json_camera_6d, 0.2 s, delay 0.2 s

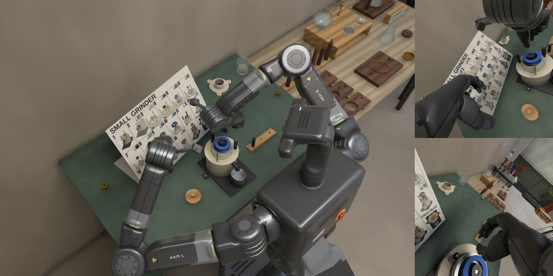R 79 -41 1361, 1 52 85, 66 -65 38, 20, tips 15 29 124, 24 65 125, 7 65 125, -10 40 63, -22 40 58. L -127 71 1204, 1 58 82, 18 80 -57, 68, tips 15 -5 124, 24 -88 125, 6 -88 125, -10 -40 66, -21 -39 60. Base. Camera 2078, -1 -57 -82
{"right": {"position": [0.079, -0.041, 1.361], "rotation": [-0.753, -0.558, 0.349, 0.658, -0.648, 0.385], "gripper": 0.020, "thumb": [0.015, 0.029, 0.124], "index": [0.024, 0.065, 0.125], "middle": [0.007, 0.065, 0.125], "ring": [-0.010, 0.040, 0.063], "little": [-0.022, 0.040, 0.058]}, "left": {"position": [-0.127, 0.071, 1.204], "rotation": [0.984, -0.153, 0.092, 0.179, 0.804, -0.568], "gripper": 0.068, "thumb": [0.015, -0.005, 0.124], "index": [0.024, -0.088, 0.125], "middle": [0.006, -0.088, 0.125], "ring": [-0.010, -0.040, 0.066], "little": [-0.021, -0.039, 0.060]}, "base": [0.000, 0.000, 0.000]}

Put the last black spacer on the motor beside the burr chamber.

{"right": {"position": [0.127, -0.034, 1.395], "rotation": [-0.526, -0.709, 0.469, 0.850, -0.444, 0.283], "gripper": 0.021, "thumb": [0.015, 0.029, 0.124], "index": [0.024, 0.065, 0.125], "middle": [0.007, 0.065, 0.125], "ring": [-0.010, 0.040, 0.066], "little": [-0.022, 0.040, 0.059]}, "left": {"position": [-0.127, 0.071, 1.204], "rotation": [0.984, -0.153, 0.093, 0.179, 0.804, -0.567], "gripper": 0.068, "thumb": [0.015, -0.005, 0.124], "index": [0.024, -0.088, 0.125], "middle": [0.006, -0.088, 0.125], "ring": [-0.010, -0.040, 0.066], "little": [-0.021, -0.039, 0.060]}, "base": [0.000, 0.000, 0.000]}
